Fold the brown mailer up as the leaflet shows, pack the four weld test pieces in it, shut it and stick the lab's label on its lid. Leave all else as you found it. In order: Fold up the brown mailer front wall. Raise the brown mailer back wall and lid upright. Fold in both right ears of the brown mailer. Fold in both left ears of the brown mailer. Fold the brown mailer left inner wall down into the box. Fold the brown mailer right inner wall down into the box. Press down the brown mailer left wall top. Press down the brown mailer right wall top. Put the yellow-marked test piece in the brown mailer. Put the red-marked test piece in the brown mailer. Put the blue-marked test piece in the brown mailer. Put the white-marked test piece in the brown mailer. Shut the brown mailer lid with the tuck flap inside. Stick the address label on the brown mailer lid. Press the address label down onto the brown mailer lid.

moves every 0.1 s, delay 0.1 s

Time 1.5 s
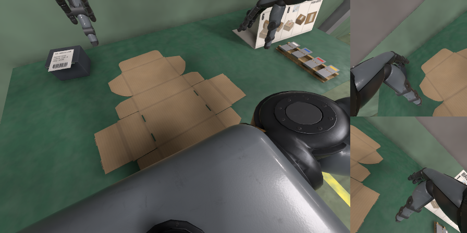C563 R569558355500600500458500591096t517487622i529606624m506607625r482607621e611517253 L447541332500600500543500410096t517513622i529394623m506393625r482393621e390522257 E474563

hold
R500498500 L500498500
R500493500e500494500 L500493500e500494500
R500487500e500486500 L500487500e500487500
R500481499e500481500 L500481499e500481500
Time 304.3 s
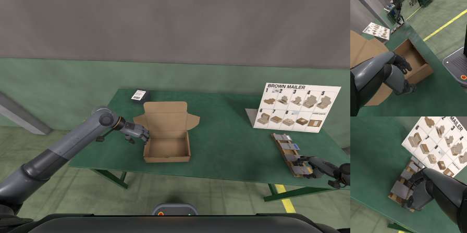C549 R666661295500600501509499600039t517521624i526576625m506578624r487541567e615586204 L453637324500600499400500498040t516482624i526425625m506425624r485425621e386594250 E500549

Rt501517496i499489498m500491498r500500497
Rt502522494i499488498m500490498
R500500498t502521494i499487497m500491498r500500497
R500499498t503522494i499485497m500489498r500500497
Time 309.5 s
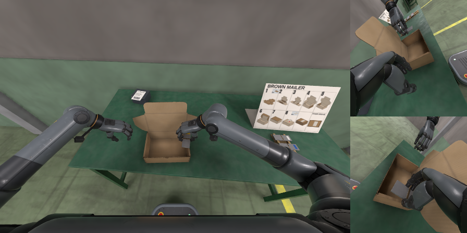C549 R511636327501600499401501515034t517523624i526573625m506574624r486543556e603596271 L433632326500600499404500473040t516482624i526425625m506425624r485425621e381588239 E500549

R450501504500487501500
R451501503500487501500
R461504501500492500500
R471507499
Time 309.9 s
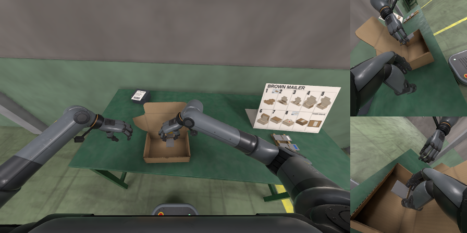C549 R491638329501600499400501498034t517523624i526573625m506574624r486543556e588598283 L433633326500600499404500473040t516482624i526425625m506425624r485425621e381588239 E500549

R477509498
R481510498
R488514500
R494517500
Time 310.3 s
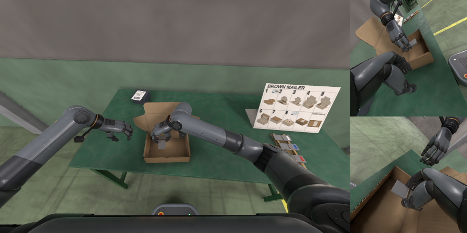C549 R482643328501600499400501498034t517523624i526573625m506574624r486543556e581601285 L433632326500600500404500473040t516482624i526425625m506425624r485425621e381588239 E500549

R497519500
R498520499
R499520499
R500520499
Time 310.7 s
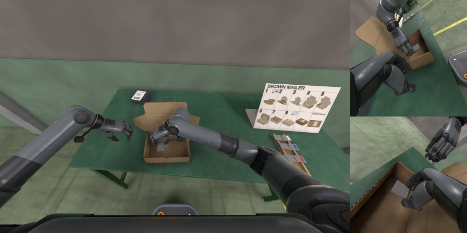C549 R481652328501600499400501498034t517523624i526573625m506574624r486543556e579603284 L433632326500600499404500473040t516482624i526425625m506425624r485425621e381588239 E500549

R501520500
R501518500
R500511500
R500504499
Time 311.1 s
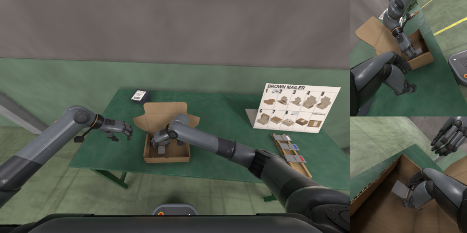C549 R481659328501600499400501498034t517523624i526573625m506574624r486543556e578605282 L433632326500600499404500473040t516482624i526425625m506425624r485425621e381588239 E500549

hold
hold
hold
R500501500
R500503500501500500500
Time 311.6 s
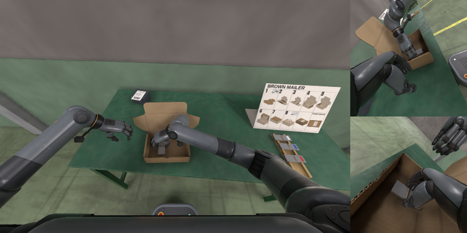C549 R481660328501600499400501498034t517523624i526573625m506574624r486543556e578605282 L433632326500600499404500473040t516482624i526425625m506425624r485425621e381588239 E500549

R499504500
R500504500
R500504500t504522494m500490497
R500504500
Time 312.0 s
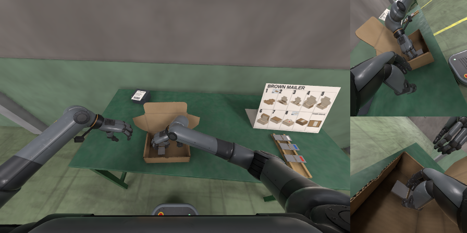C549 R481662328501600500400501498034t517523624i526573625m506574624r486543556e578606282 L433632326500600499404500473040t516482624i526425625m506425624r485425621e381588239 E500549

R500504500
R500504500
R500504500501501501500
R500503500
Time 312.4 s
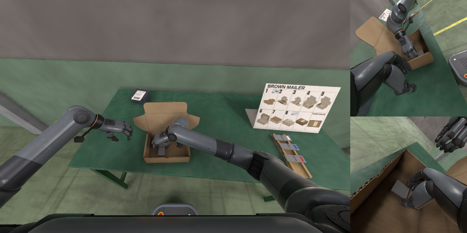C549 R481664328501600500400501498034t518523624i526573625m506574624r486543556e577606281 L433632326500600499404500473040t516482624i526425625m506425624r485425621e381588239 E500549

R501499500500500500500
hold
hold
hold
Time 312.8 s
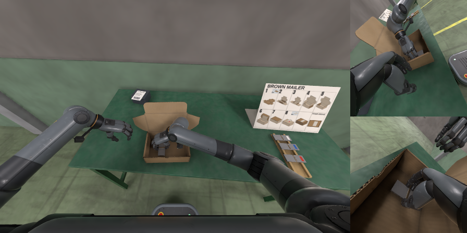C549 R481664328500600500400500498034t518522624i526573625m506573624r486543556e578606281 L433632326500600499404500473040t516482624i526425625m506425624r485425621e381588239 E500549

hold
hold
R500500500t501516496i499490498m500494498
Rt500505499i500497499m500498499
Rt500499500i500501500m500501500
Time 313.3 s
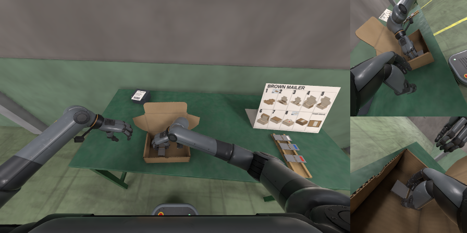C549 R481664329500600500400500499034t518522624i526573625m506574624r486543556e577606281 L433632326500600500404500473040t516482624i526425625m506425624r485425621e381588239 E500549

Rt500499500i500502500m500501500
Rt500498500i500502500m500502500
Rt500498500i500502500m500502500
Rt500493500i501506500m500506500r500499502
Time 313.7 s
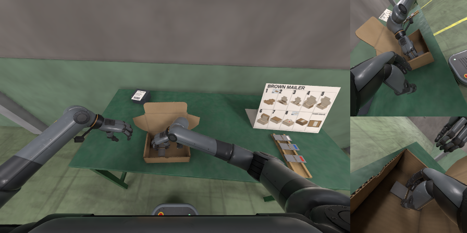C549 R481664329500600500400500499038t518520624i526575625m506575624r486543556e577606281 L433632326500600500404500473040t516482624i526425625m506425624r485425621e381588239 E500549

Rt500492500m500506500r500499505
Rm500504500r500499505
Rt499497500r500499505
Rr500499505
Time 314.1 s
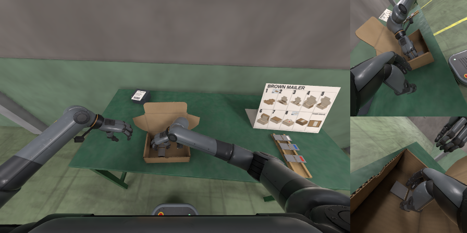C549 R481664329500600500400500498051t518513624i527581625m506581624r487541561e577606281 L433632326500600500404500473040t516482624i526425625m506425624r485425621e381588239 E500549

Rr500499505
hold
hold
R500493499r500500501
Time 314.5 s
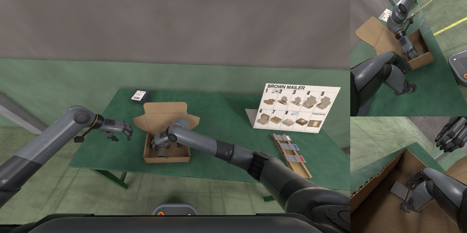C549 R481664329500600500400500498052t517512624i527581625m506581624r487540566e577606281 L433632326500600500404500473040t516482624i526425625m506425624r485425621e381588239 E500549

R500486499499500500500
R500483500
R499482500
R501476500
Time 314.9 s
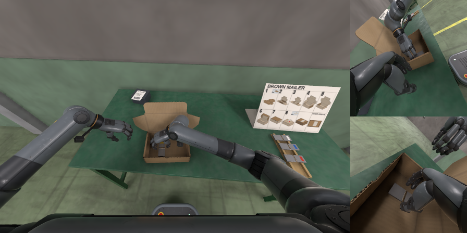C549 R481658328500600500400500499052t517512624i527581625m506581624r487540567e579605282 L433632326500600500404500473040t516482624i526425625m506425624r485425621e381588239 E500549

R502468500
R503466500
R505467500
R512475500
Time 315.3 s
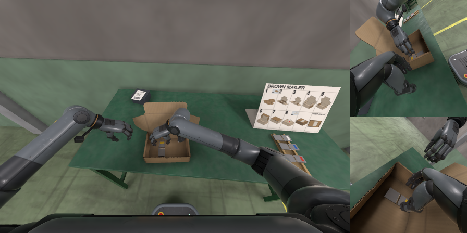C549 R482645328500600500400500499052t517512624i527581625m506581624r487540567e582601285 L433632326500600499404500473040t516482624i526425625m506425624r485425621e381588239 E500549

R519483500
R522488500
R524490499
R535493498500505500500
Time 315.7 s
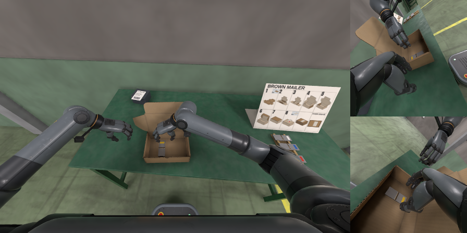C549 R490637328500600500400500499052t517512624i527581625m506581624r487540567e589599283 L433632326500600499404500473040t516482624i526425625m506425624r485425621e381588239 E500549

R545496497500511500500
R550499496499513500500
R550500497499514500500
R550500497500514499500
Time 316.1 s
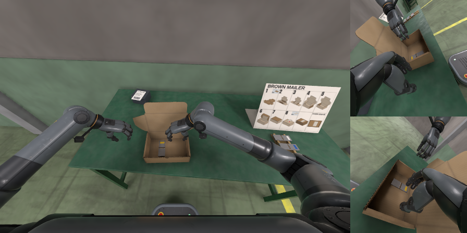C549 R509636327499600500401499514052t517512624i527581625m506581624r487540567e605596269 L433632326500600500404500473040t516482624i526425625m506425624r485425621e381588239 E500549

R550499496500513499500
R550499495499513500500
R551499494499513500500
R551499495500513499500
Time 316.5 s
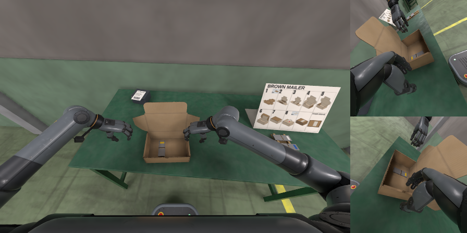C549 R531635325499600500406500534052t517512624i527581625m506581624r487540567e618588253 L433632326500600499404500473040t516482624i526425625m506425624r485425621e381588239 E500549

R550499497500513499500
R550499498500513500500
R550499498500513500500e512476467
R551499497499514499500
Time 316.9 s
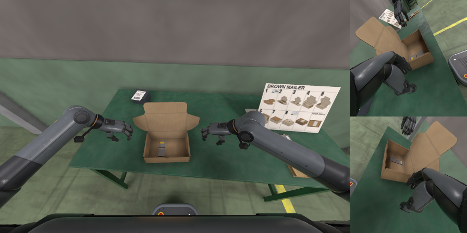C549 R553635324499600500415499552052t517512624i527581625m506581624r487540567e625576238 L433632326500600499404500473040t516482624i526425625m506425624r485425621e381588239 E500549

R551499495499514499500
R548500494500514500500
R543501495500515500500
R542502496500515499500
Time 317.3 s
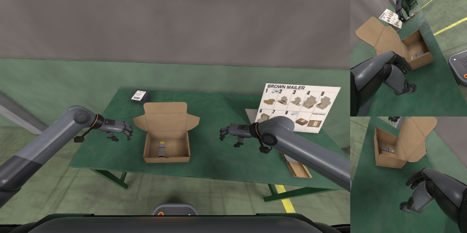C549 R574635322499600500428499569052t517512624i527581625m506581624r487540567e627568225 L433632326500600499404500473040t516482624i526425625m506425624r485425621e381588239 E500549

R542502496500515499500
R542502495500515499500
R543502495499515500500
R542502495499515500500
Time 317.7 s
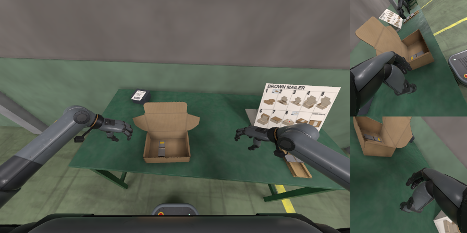C549 R593635320499600500445500584052t517512624i527581625m506581624r487540567e625567214 L433632326500600499404500473040t516482624i526425625m506425624r485425621e381588239 E500549

R542502495500516499500
R542502495500516499500
R543502495500515500500
R543502495500515500500
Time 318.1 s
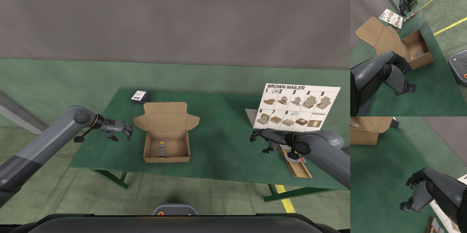C549 R611636317499600500467500594052t517512624i527581625m506581624r487540567e623569208 L433632326500600500404500473040t516482624i526425625m506425624r485425621e381588239 E500549

R543502495500515499500
R542506495500513499500
R542510494500510500500
R543512494500508500500e501501502
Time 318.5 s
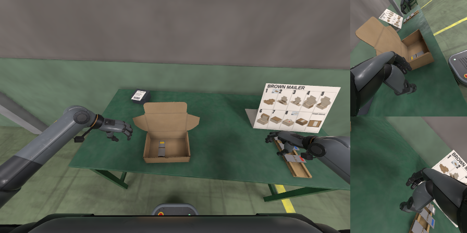C549 R630638315499600500486500599052t517512624i527581625m506581624r487540567e621571205 L433632326500600500404500473040t516482624i526425625m506425624r485425621e381588239 E500549

R544511494500508499500
R544511495500509499500
R543511495500509500500
R542512494499509500500
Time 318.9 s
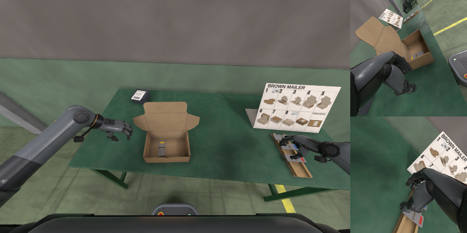C549 R649643313499600500499500600052t517512624i527581625m506581624r487540567e622573208 L433632326500600500404500473040t516482624i526425625m506425624r485425621e381588239 E500549

R540512495500508499500
R530515497500505499500
R519519498
R514520499
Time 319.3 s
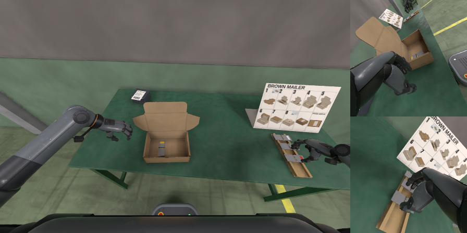C549 R664649311499600500509500600052t517512624i527581625m506581624r487540567e622577213 L433632326500600500404500473040t516482624i526425625m506425624r485425621e380588239 E500549

R513520499
R508517499
R503512499
R500506499
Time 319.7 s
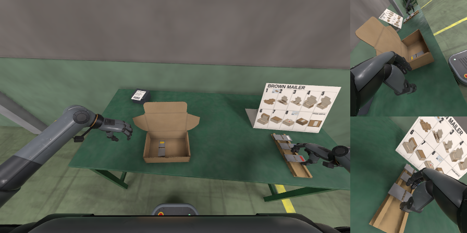C549 R668657310499600500508500600052t517512624i527581625m506581624r487540567e621581216 L433632326500600500404500473040t516482624i526425625m506425624r485425621e380588239 E500549

hold
hold
R500500500
hold
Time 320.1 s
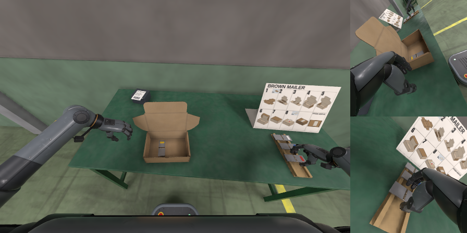C549 R668658310499600500509500600052t517512624i527581625m506581624r487540567e621581216 L433632326500600500404500473040t516482624i526425625m506425624r485425621e381588239 E500549

R500502501
R500504501
R500505501
R499504501501500499500
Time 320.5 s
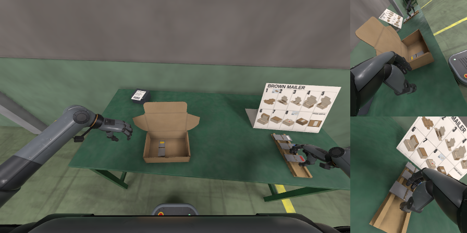C549 R668659310499600500508500600052t517512624i527581625m506581624r487540567e621582217 L433632326500600500404500473040t516482624i526425625m506425624r485425621e381588239 E500549

R499504501
R500505500500500500500
R500504500
R500504500
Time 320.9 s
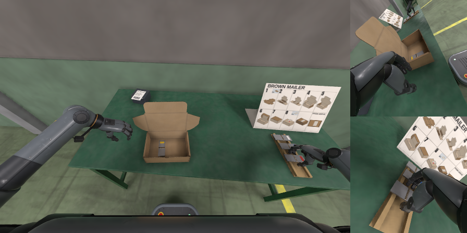C549 R668661311500600500508500600052t517512624i527581625m506581624r487540567e621583217 L433632326500600500404500473040t516482624i526425625m506425624r485425621e381588239 E500549

R500503500
hold
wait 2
Rt500505500i500495500m500495500
hold
